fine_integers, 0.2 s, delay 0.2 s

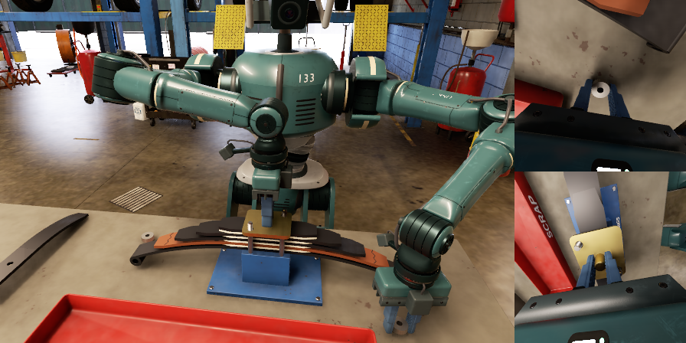R 381 3 159, 0 0 -100, -100 -2 0, 18. L 484 262 16, 0 0 -100, -16 99 0, 30. Base. Camera 934 64 540, -88 -13 -45, -15 99 0
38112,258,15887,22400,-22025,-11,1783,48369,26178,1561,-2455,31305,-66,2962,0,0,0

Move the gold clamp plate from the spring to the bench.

38080,244,15889,22419,-22024,-11,763,48402,26199,1544,-2464,31303,-71,4462,-13,-16,1
